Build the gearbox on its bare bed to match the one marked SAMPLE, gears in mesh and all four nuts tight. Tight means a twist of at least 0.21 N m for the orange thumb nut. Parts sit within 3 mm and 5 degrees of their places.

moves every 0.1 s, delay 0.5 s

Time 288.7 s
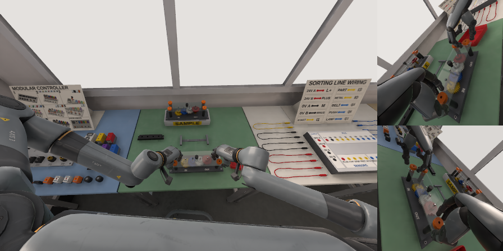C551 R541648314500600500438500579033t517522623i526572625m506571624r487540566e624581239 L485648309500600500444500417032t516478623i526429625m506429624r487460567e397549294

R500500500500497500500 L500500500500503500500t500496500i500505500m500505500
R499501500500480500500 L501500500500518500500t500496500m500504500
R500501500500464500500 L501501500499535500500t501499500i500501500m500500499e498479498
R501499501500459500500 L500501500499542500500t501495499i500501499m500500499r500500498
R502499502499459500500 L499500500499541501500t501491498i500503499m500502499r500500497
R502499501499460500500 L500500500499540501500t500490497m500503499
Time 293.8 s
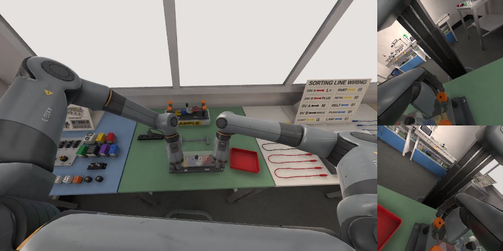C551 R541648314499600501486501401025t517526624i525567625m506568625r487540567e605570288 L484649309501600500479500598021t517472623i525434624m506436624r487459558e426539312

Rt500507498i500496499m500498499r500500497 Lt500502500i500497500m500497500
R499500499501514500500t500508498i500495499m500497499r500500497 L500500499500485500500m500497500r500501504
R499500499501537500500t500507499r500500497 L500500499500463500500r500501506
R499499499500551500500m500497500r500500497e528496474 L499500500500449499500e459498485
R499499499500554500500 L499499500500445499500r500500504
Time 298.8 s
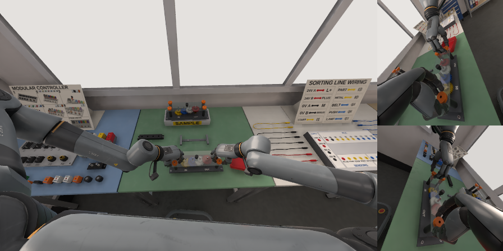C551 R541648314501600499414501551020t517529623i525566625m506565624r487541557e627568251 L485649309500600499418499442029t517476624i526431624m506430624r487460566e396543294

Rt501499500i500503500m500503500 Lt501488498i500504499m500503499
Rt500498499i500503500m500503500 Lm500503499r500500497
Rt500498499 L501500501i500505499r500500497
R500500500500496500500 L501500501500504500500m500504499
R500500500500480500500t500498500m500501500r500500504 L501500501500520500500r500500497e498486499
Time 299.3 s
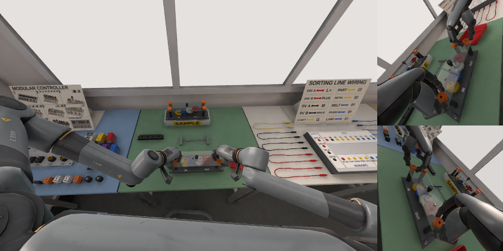C551 R540648314500600500439500579024t516526624i525567625m506566624r487541558e624580240 L485649309500600500444500417022t516473623i525433625m506435624r487460566e397549294

R501501500500463500500r500499506 L501500501500536500500m500503499r500500497
R502500502500458500500t500499501 L501500501499542500500
R503500503500460500500m500501501r500500505e500469537 L501500501499542500500
R502500501499461500500 L501500500499541500500t502489497r500499499
R500499500499457500500 L501500499500544501500
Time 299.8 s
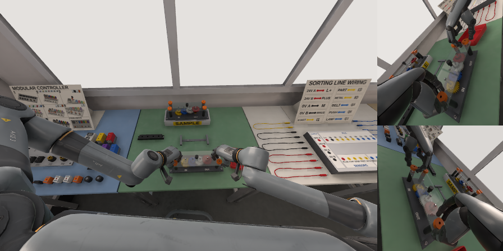C551 R540648314500600500437500577030t517524623i526571625m506569624r487541558e624579241 L485649309500600500442500418021t516472624i525434624m506436624r487460561e396549294

R499498500499452501500r500500501 L502500499500548501500
R499498500499448501500 L502500499499551500500r500499499
R499499500499445501500 L501499499498554501500e530502522
R500499500499444500500 L501499499499556501500
R500499499499444499500t500501500m500499500 L501500499499556501500r500499499
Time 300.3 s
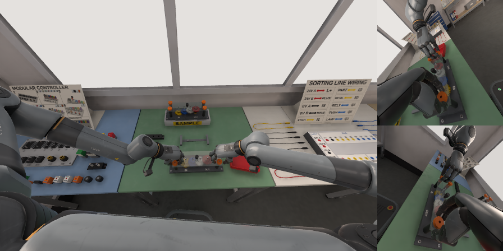C551 R541649314501600501401501517032t517523624i526571625m506571625r487540565e626562260 L485649309500600500403500477020t517472624i525434624m506436624r487460558e398540295

R500499499500444499500t500506500i500495500m500494500 L501500498500555501500
R500500499500445500500e469502531 L501500498500555501500e549498519
R500499500499459499500t500505500m500494500 L500500498500542502500t500495499i500502500m500501500
Rt500500499i500495500m500496500 L500500499500520502500t500501500i500499500m500499500r500501501
R500500499500510499500t500504499i500498500m500498499 L499500499499491501500
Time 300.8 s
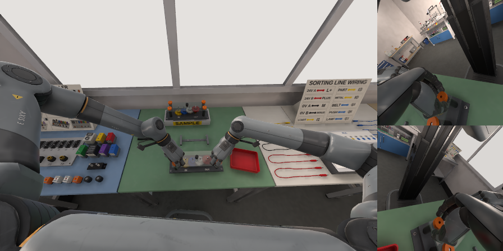C551 R541648314499600501431500428032t517523624i526571625m506571625r487540566e615568278 L484649309500600501426500567020t517472624i525434624m506436624r487458557e412539305

R499500499500536500500t501508498i500497499m500497498r500501498 L499500499500464500500t500502500i500499500m500498500
R499500500500551500500t501511498m500496498r500500497 L499500499500449499500t500502500i500498500m500498500
R499500500500555500500t501511498i500496499m500495498e530493469 L499500499500445499500t500503500i500496500m500496500
R500499499500555500500r500500497 L499500499500444499500t500504500
R500499499500555500500t501510497m500495498r500500497 L500499499500445499500t500503500i500499500m500496500r500500502
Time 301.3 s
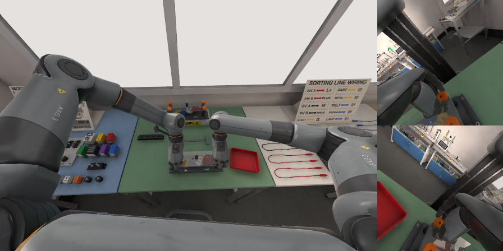C551 R540648314500600500501500400023t517526624i525566625m506565625r487540566e602570290 L484649309500600500496500600022t517473624i525433625m506436624r486458556e431539313

R500500499500553500500i500495498 L500499499501446499500t500501500r500501505
R500500500501551500500r500500497 L499500500501448499500i500501500r500501505
R500500500501548500500 L499500500501451499500i500499500r500501506
R500500500501544501500e511501468 L499500500501455499500i500499500r500500505
R500499500501540501500t502510498r500501498e508514464 L500500500501459499500t500499500i500501500r500500504
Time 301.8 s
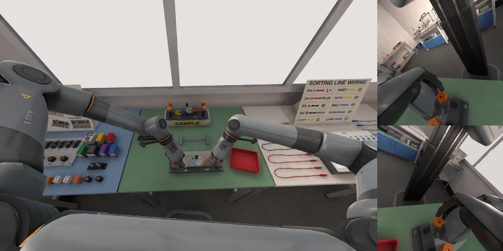C551 R540648314501600500424500435021t516528624i525566625m506565625r487540563e615567277 L484650309499600500420499561029t517476624i526429625m506432624r487458557e410539305

R500499500501539500500 L500500500501460499500t500494500i500505500m500504500
R499500500501541499500 L500499500501459500500
R499499500501539500500t501508499i500496500m500496499 L500499499501461500500t500495500i500505500m500504500
R500499501502525500500t500503500i500499500m500499500 L500500499501475500500t500501500i500505500m500504500
R500500501501506499500t500500499i500501500m500501500r500500501 L501500500501494500500t500498499i500501499m500499500
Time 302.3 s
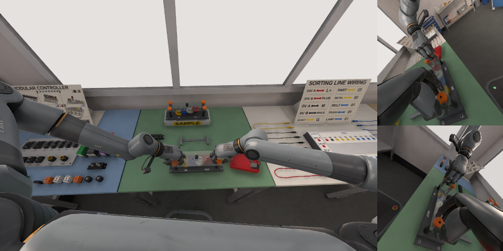C551 R541648314501600499403501523021t516528623i525566624m506565624r487540559e626563259 L485649309500600500404499471032t517478624i526429625m506430624r487460565e398539296

R500500501500483499500t500499499i500502499 L501500501500516500500t501494499i500503499m500501500r500500499
R500501500500466500500t501498500i500502500m500502500 L500500501500533500500t501489498i500503499m500502499r500500497e497480497
R500500501500460500500t500498500i500503500m500502500 L500500501500541500500t501488497i500504499m500504498
R502500502500460500500t500497500m500503500 L499500501500541501500m500503499r500500497
R502500502500460500500i500501500m500503500 L500500502500540501500t500489497i500505499m500503499r500500497
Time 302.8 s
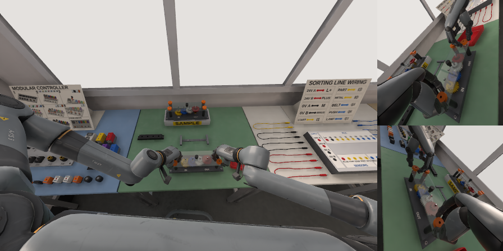C551 R540648314499600500438500578022t516527624i525566625m506565625r487541558e624579242 L485648309500600500443500418024t516474624i525434625m506434624r487460567e397549295

R501500501500457500500m500503500r500499503e490495531 L501499502499543500500m500504499r500500497
R500499500499453500500i500501500r500499505 L501499501499547500500r500500497
R499499499499449501500t501499500r500499506 L501500501500551500500r500500497
R499499500499446501500r500500505 L501499501500554501500
R499500500499444500500e472511540 L502499501499555501500m500503499r500499497
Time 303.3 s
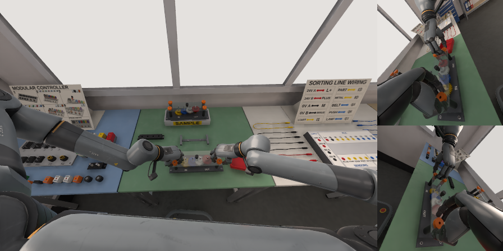C551 R541648314500600500406500533028t516524623i526569624m506568625r487541559e627563257 L485649309500600500408500460020t518471623i525435624m506435624r487460564e397541294

R500500500499444499500r500500502 L502500501499555501500
R500499500499444499500t500504501i500497501m500494500 L502499500500556501500
R500499499499444499500 L502499500500556501500t499489497r500499499
R500500499500454499500t500505500i500496500m500494500 L502500500500545501500t499494499i500502500m500502500
R500500499500476499500t500506500i499494500m500496500 L502500500500524501500t500499500i500501500m500501500r500500501
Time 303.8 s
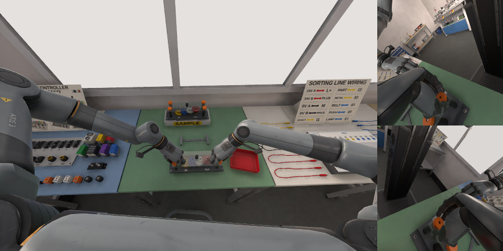C551 R541648314499600501421500439032t517523623i526571624m506571625r487540565e615567278 L484649309500600501417500556020t518472623i525435624m506435624r487459559e412538305

Rt500503499i500497499m500499499 L501500499t500501500i500499500m500499500r500501501
Rt500506498i500496499m500497498r500500499 L501500499t500502500i500499500m500498500
Rt501510497i500496498m500496498r500500497 Lt500502500i500498500m500497500
Rt501511497 Lt500502500i500497500m500497500
Ri500496499r500500497 Lt500503500i500497500m500497500
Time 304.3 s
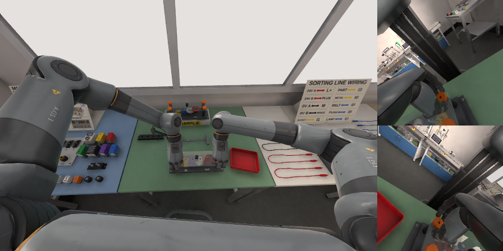C551 R540648314499600501497501400024t517526624i525568625m506565625r487540567e603570289 L484649309501600500490500599020t518472623i525435625m506435624r487458557e429539313

Ri500495499r500500497 Li500497500r500500502
Rr500500497 Lt499502500m500498500r500501505
R501499500500503500500r500500497 L500500500500498500500i500498500r500501506
R501499500500521500500e511497492 L500500500500480500500r500501506
R500499499500542500500r500501497 L500499499500458500500r500500504
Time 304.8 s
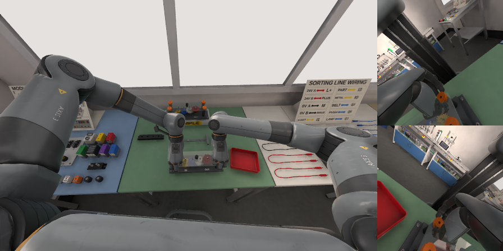C551 R540648314500600500503500400021t517528623i525565624m506564624r487540564e602570290 L484649309500600500496500600026t518475624i525433625m506432624r487459558e431539313

R500499499500553500500 L499499499500447499500m500499500r500500503
R500499499500555500500e531492467 L499499499501444499500
R500499499500555501500r500501498 L499500499500444499500
R500500499501555501500 L500500500500445499500
R500500500501554500500 L500500499500446499500
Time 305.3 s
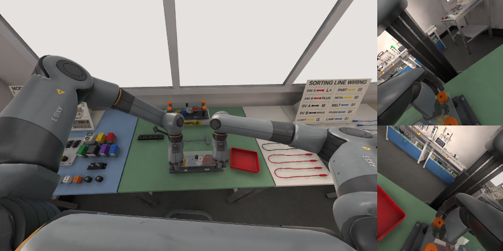C551 R540648314500600500489500401020t516528623i525565624m506564624r487540560e604569289 L484649309500600500484500599032t517477624i526429625m506430624r487460564e428539313

R501500500500552500500e520483467 L499499499501448499500
R501500500500548501500e515491468 L499499500501453499500
R500500500501543501500e510508465 L499500500501458499500
R500499500501540500500 L500500500501460499500t500497500i500503500m500502500
R499499500501541500500 L501500500501459500500t500494500i499506500m500504500
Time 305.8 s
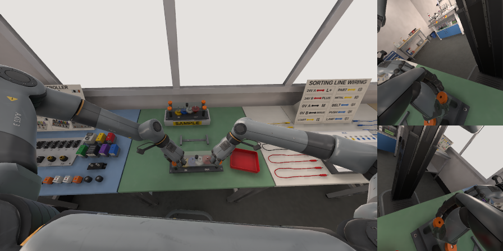C551 R541648314501600500406501466020t516528623i525565624m506564624r487542557e622564268 L485649309499600499404499528032t517477624i526429625m506429624r487460567e403538299

R499500500501542500500 L500500499501458500500m500504500
R499499500501536501500t501506499i500497499m500497499 L500500499501464500500t500495500i499506500m500504500
R500499500502520501500t500501500i500499500m500499500 L500499500501481500500t500501500i500501500m500504501
R499500500501500500500t500499500i500501500m500501500 L501499501501501500500m500504500
R499500500500478499500t500499500i500502500m500502500 L501500501500522500500t501495499i500504499m500500499e497486498
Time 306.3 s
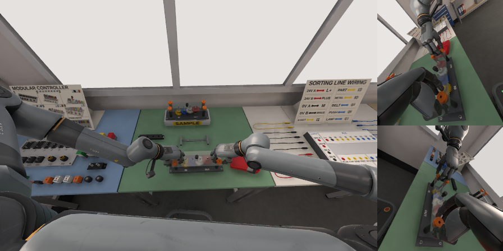C551 R541648314501600499409501541020t517528623i525566625m506564624r487542556e627566254 L485649309500600500411500454032t517477624i526429625m506429624r487460567e397541294

R500500500500463500500t500498500i500503500m500503500 L500500500500537500500t501490498i500505499m500501499r500500498
R501500501500459500500t500498500i500503500m500503500 L500500500500541500500t501489498i499506499r500500497
R501499502500460500500t500497500i500503500m500503500e498471536 L499500501499540500500t500489497m500502499
R500499501499460501500m500503500r500499503 L500499501499540500500t500489497i500506498m500503499r500500497
R500500500499457501500r500499505 L501500501500543501500r500500497
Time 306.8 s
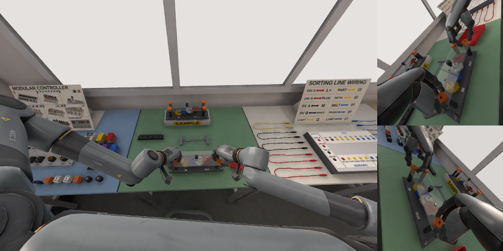C551 R540648314500600500436500576022t516527623i525566625m506565625r487542556e625578242 L485649309500600500441500420024t516475624i525434625m506435625r487460567e397548294

R499499500499453501500m500502500r500500507 L501500501500547501500
R499498500499450501500r500499506 L501499501499550501500r500500497
R499498500499447500500r500499505 L501499501499553501500e530502522
R499499500499445500500 L501499501499555501500
R499500500499444500500m500499500r500500502 L501499501500555501500m500502499r500499498
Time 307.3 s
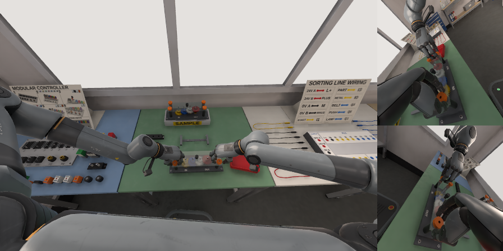C551 R541649314501600501401501515030t516524623i526570625m506569625r487542557e626562261 L485649309500600500402500479020t517472623i525435625m506435624r487460563e398540295

R499500499499444499500t500505500i500495500m500495500e468507535 L501499500500555501500
R500500499500444499500 L501499500500555501500t499490498r500499498
R500500500500459499500i500495500m500495500 L501499500500541501500t500495499i500503500m500501500r500501500
R499499500500481499500t500499500 L501499500500519501500t501500500i500499500m500500501r500501501
R499499499500510499500t501503499m500499499 L501500499500490500500t500501500m500499500e497499499
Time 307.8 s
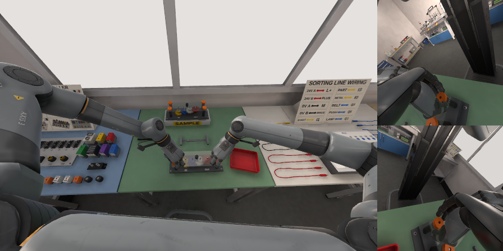C551 R541648314499600501438500421031t516523623i526571625m506571625r487540566e611568282 L484650309500600500434500575020t517472623i525435625m506436624r487460559e416539308

R499500499500536500500t501507499i500497499m500498499r500500497 L501500499500464500500t500502500i500499500m500499500
R500500500500551500500t501510497i500496498m500497498e527496475 L500500500500449500500t500502500i500498500m500498500
R500500499500555500500t501509498m500497499r500500497 L499500499500445499500t500503500i500497500m500496500
R500499499500555500500t501509498i500494499m500495499r500500497 L499499499500445499500i500496500
R500499499500555501500r500500497e528489463 L500499499500445499500r500500502
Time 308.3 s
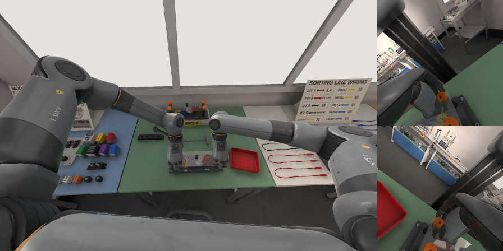C551 R540648314500600500502500400024t517526624i525567625m506566625r487540567e602569291 L484649309500600500495500600021t517472624i525434625m506435624r487460558e429540313

R500500499500554501500m500496499r500500497 L500500499500446498500r500500504
R500500500501551500500t502509498r500500497 L499500500501449499500m500499501r500500505
R500500500501547500500 L499500500501453499500r500500505
R500500500501543501500r500501497e512501467 L500500500501457499500m500499500r500500504
R500500500500541501500 L500500499501460499500
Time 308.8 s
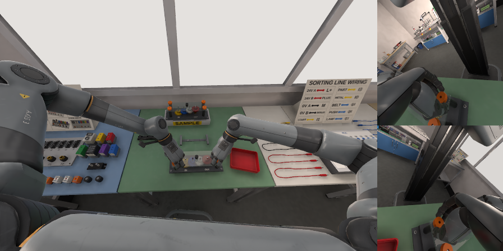C551 R540648314501600500425501434021t516528623i525566624m506565624r487540563e615567277 L484649309499600500420499560029t517476624i526431625m506431624r487460559e410539305

R499500500500540500500 L500500499501460500500t500494500i499507500m500506500
R499500499501541500500r500501499e498536460 L500500500501459500500m500505500r500500501
R499500500502541500500t501507498i500496499m500497499 L501500499501460500500i499507499m500505500
R500500500502528500500t501503500i500499500m500499500 L501499499501474500500t500500499i500503499
R500500500501511500500t501500500i500501500m500501500r500499501 L501499500t501496499i500504499r500500499
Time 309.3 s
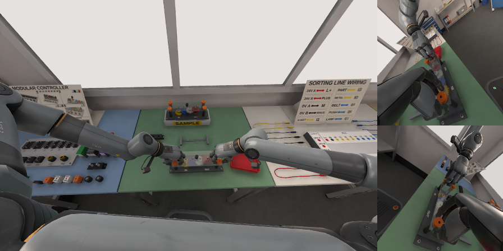C551 R541648314501600500402501521020t516528623i525565625m506564624r487541559e626563260 L485649309500600499404500472031t517477624i526429625m506429625r487460565e398540295

Rt500499500i500501500m500501500 Lt502492498i500506499m500503499r500500497
R500500501t500498500i500502500m500502500 L500500501500500500500t502490498m500504498
Rt500498500i500503500m500503500 Lt501494499i500504499m500501499r500500497
Rt501497500i500504500m500504500 Lt501493499r500500497
Lm500501500r500500497
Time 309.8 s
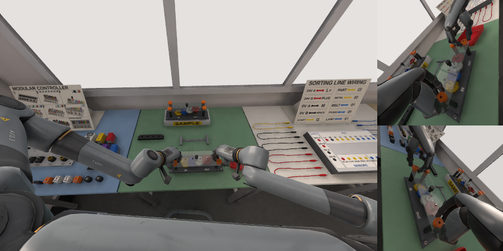C551 R540648314500600500437500578021t516528623i525566625m506564624r487542557e624579242 L485649309500600500443500418023t516474624i525434625m506434625r487460567e396549295

Ri500502500m500503500r500499503 Lr500500497
Rr500499506 Lr500500497
L500499501
Rr500500505
Rr500500504 Lt501492498i500505499r500499499
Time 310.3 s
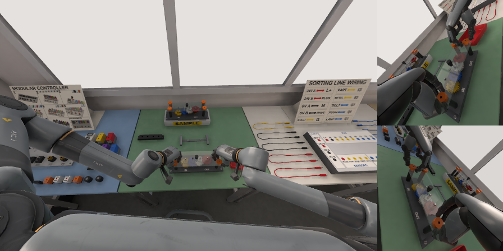C551 R541648314500600500439500579028t516524623i526569625m506568624r487541558e624579241 L485649309500600500444500417022t517473624i525435625m506436624r487460563e397549295

L500500501t501491498m500502499r500499499
Lt501490497i500506498
R499500500500492500500 L500500501500508500500t501489497m500503499r500499499e500494500
R499501499500475500500 L500500501500525500500m500502499r500499499
R500501500500462500500 L501500501500537500500r500499499e497479498
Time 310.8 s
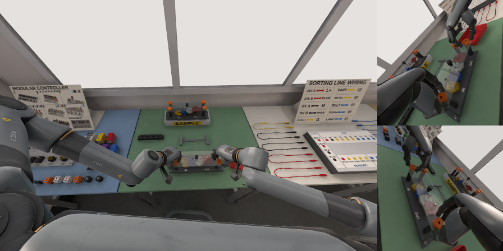C551 R541648314500600500439500579032t517523623i526571625m506571624r487540564e624579241 L485649309500600500444500417021t517473624i525435625m506436624r487460559e397549294

R502500502500459500500 L501499501500541500500
R503499502499460500500 L500499501499540500500
R502499501499460500500e493483534 L501499501499540500500
R500499500499457500500 L501499500499544500500
R498499499499453501500 L501499500500547501500
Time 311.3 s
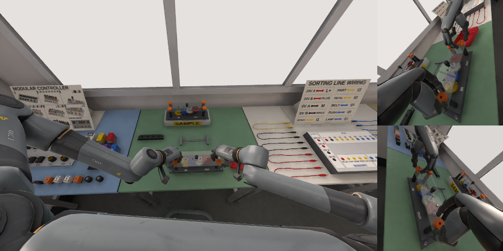C551 R540649314500600500426500567032t517523623i526571625m506571624r487540567e626575246 L485649309500600500431500428021t517473623i525435625m506436624r487458557e396547294

R499499500499450501500 L501500500500550501500
R499499500499447501500 L501500500499553501500
R499499500499444500500 L501499500499555501500
R500499500499444499500t500501500i500498500m500499500e468509538 L501499499499556501500
R500500500499444499500t500505500i499494500m500496500 L501500499499556501500
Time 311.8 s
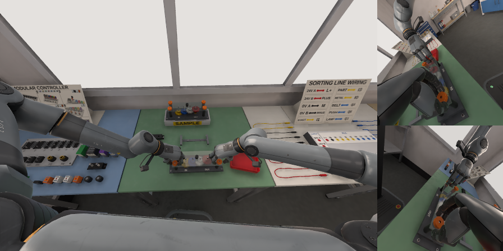C551 R541649314501600501400501496032t517523623i526571625m506571624r487540567e624561265 L485649309500600500400500497021t517473623i525435625m506436624r487458557e400539297

R500500500500445499500 L501499499500555501500t500491498r500499499
R500499499500461499500t500504500i499494500m500496500 L500499499500539501500t500496500i500503500m500501500
Rt500499500i500499499m500496500 L500500499500516501500t500501500i500499500m500499500r500501500
R500500499500513499500t500501500i500497499m500501500e505497497 L500500499500488501500r500501501
R499500500500538499500t500506499i500497499m500499500r500500499 L499500499500462500500t500502500i500499500m500498500
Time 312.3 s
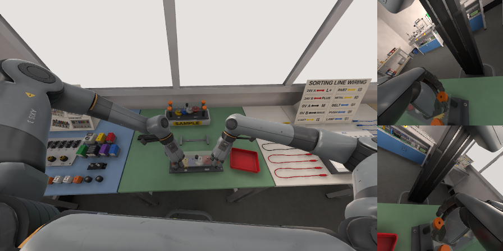C551 R540648314499600501449500414031t517523623i526571625m506571624r487540567e611568283 L484650309500600500443500582021t517472623i525434625m506436624r487458557e417539308

R499499500500552500500t501510498i500495499m500498499r500500497 L499500499500449499500t500502500i500498500m500498500
R500499499500555500500t501511498i500494499m500496499 L499500500500445499500t500503500i500496500m500496500
R500500499500555500500i499493499m500496499r500500497e530489466 L500500499500444499500
R500500500500555501500t502510498r500500497 L500500499500445499500m500497501r500501504
R500500500500553501500r500500497 L499500499500447499500t500501500r500501505
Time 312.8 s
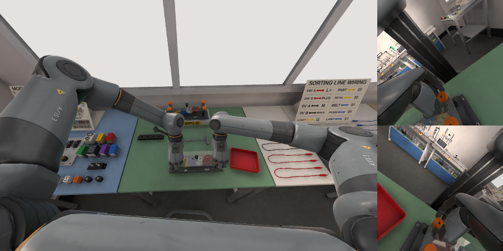C551 R540649314500600500492500400024t517525624i525565624m506565624r487540567e603569290 L484650309500600500486500599023t517474624i525433625m506435624r487458557e428539313

R500500500501550500500r500500497 L499500499500450499500m500498501r500501505
R500501500501546500500 L500500500501453499500m500499500r500501505
R500500500501542501500t502510497i499493498r500501497e511503468 L500500500501457499500r500501505
R500500500501540500500 L500500499501460499500t500499500i500502500m500501500
R499500500501540500500e504527462 L500500499501459499500t500495500i499506500m500505500
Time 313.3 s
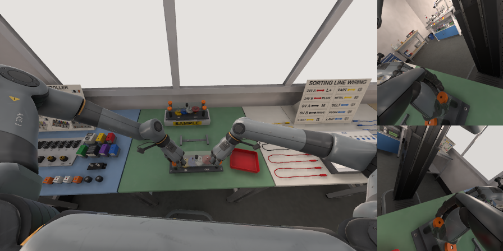C551 R540648314501600500407501463020t516528624i525565625m506564624r487540562e621563270 L485649309499600500405499532031t517477623i526429625m506430624r487459559e403539300

R499500500501541500500r500501499 L500500500501458500500
R500500500501539500500t502508498i500495499m500498499 L500499499501461500500t500496500i499506500m500506500
R500500500501525500500t501503500i500499500m500499500 L500499499501476500500t500499499i500502499m500501499
R500500500501506500500t501500500i500501500m500501500r500499501 L501500500500494500500t501495499i500503499m500501499r500500499
R499500500500483499500t500499500i500501500m500501500 L501501500500516500500t501491498i500505498m500502498r500500497e499490500
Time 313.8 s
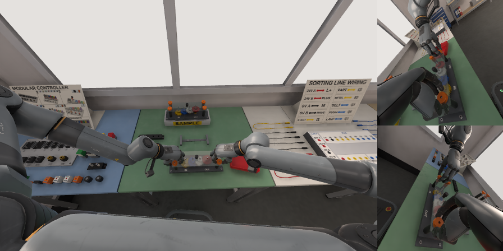C551 R541648314501600499407501537020t517528623i525565625m506564624r487541558e626564256 L485649309500600500409500458031t517477623i526429625m506429625r487460566e397541295

R499501500500466499500t500498500i500502500m500502500 L500500500500534500500t501493499i500504499m500501499
R501501501500460500500t500498500i500503500m500502500 L500499501500540500500m500502500r500500497
R502500502500461500500t500496500i501506500m500505500r500500501 L500499501500540500500t500493498i500504499r500500497
R501499502500462500500r500500504 L500500501500539500500t500492498m500502500r500500497
R501500501499459500500t500498500i500503499r500499506e490492532 L500500501499541501500t500491498i500505499m500503499r500500497
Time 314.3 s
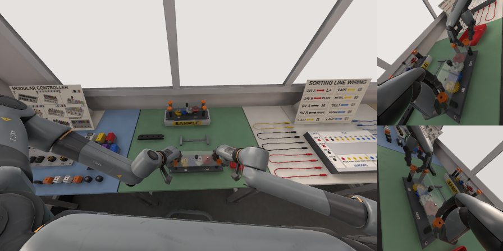C551 R540648314499600500437500578022t516527624i525565625m506565624r487542557e625578242 L485649309500600500443500418023t516474623i525434625m506435624r487460567e397549295

R500499500499455500500i500500499r500499506 L501499501499545501500r500500497
R499499499499451501500r500500504 L501500501500548500500t500491498i500506499
R499499499499447500500 L501500501500552500500m500503499r500499498e526502520
R498499500498445500500r500501501 L501499500499555501500
R499499500498444500500r500500501 L501500500499556501500
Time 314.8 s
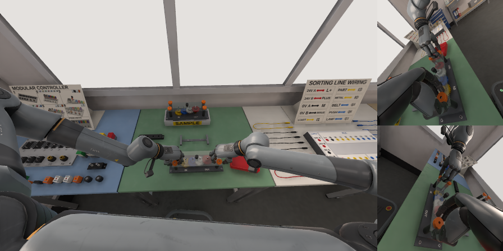C551 R541648314501600501402500520032t516523624i526571625m506570625r487541560e626561261 L485649309500600500404500473021t517473623i525435624m506436624r487460562e397540295

R500500500499444500500t500504500i500497500m500496500e469508535 L501500501500556501500t499490498r500499499
R500500499500444499500t500505500i500496500m500495500 L501499500500556501500
R500499499500451499500t500505500m500495500 L501499500500549501500t499494499i500504499m500502499
R500500499500472499500t500505500i500496500m500495500 L501500500500528501500t500499500i500501500m500501500
R500500500t500499500i500496500m500496500 L501500500500509501500t501501500i500499500m500499500r500501501
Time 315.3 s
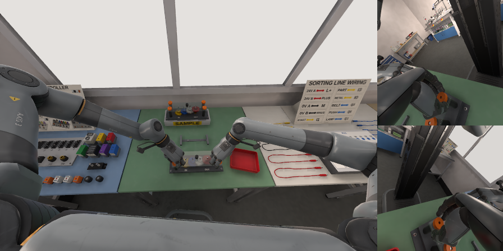C551 R540648314500600501425500434033t516522624i526571624m506571625r487540566e616566278 L485650309500600500421500561020t517473623i525435625m506436624r487459558e410539305

Rt500501500i500501500m500499500 L500500500t501502500i500499500m500499500
Rt501505499i500500499m500499499r500500499 Lt500502500i500498500m500498500
Rt501510497i500498499m500498498r500500497 Lt500503500i500497500m500497500
Rt501511497i500496499m500496498 Lt500503500i500497500m500496500
R500500499m500495498r500500497 Lt500502500i500497500
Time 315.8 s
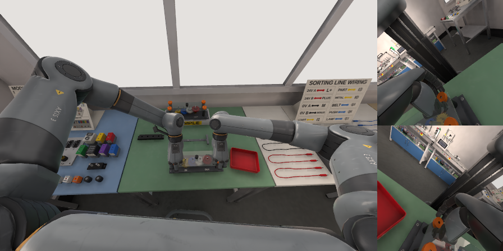C551 R540648314499600501502501400023t517527624i525567624m506566625r487540566e602568291 L484649309500600500494500600021t517473624i525435625m506436624r487458557e429540313

Ri500496499r500500497 Li500497500m500497500r500500504
R500500499500507500500r500500497 L500500499500494500500r500501506
R500500499500528500500r500500497e513497489 L501500500500473500500t499501500
R500500499500546500500r500500497 L500500500501453499500r500500505
R500499499500554500500 L499500499501446499500
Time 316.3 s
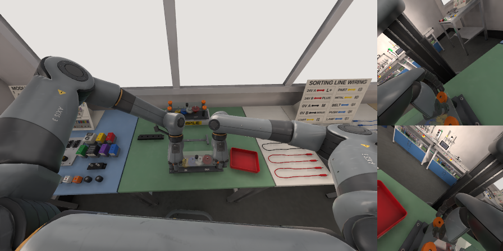C551 R540648314500600500503500400021t517529623i525567624m506565624r487540564e602568291 L484649309500600500496500600028t518476624i525431625m506432624r487459558e430540313

R500499499500555500500e531491467 L499499498500445499500i500501500
R500500499500555500500m500496499r500501498 L500499499500444499500
R500500499500555501500 L500500500500445499500
R500500500501552501500 L499500499500448499500
R500500500501549500500r500502499 L499499499501451499500
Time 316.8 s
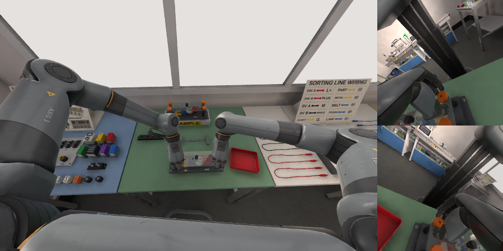C551 R540649314500600500465500406021t516528623i525566624m506564624r487540560e607568286 L484650309500600500459500591032t517477624i526428625m506430624r487460564e421540310

R500500500500544500500 L499499500501456499500
R500500500501540501500e510508467 L500500500501459499500
R499500500501538501500 L500501500501461499500t500497500i500505500m500502501e489515491
R499500499501540500500 L500500499501460499500t500495500i499507500m500504501
R499500500501542500500 L499500499501458500500t500495500i499507499m500504500e500522500
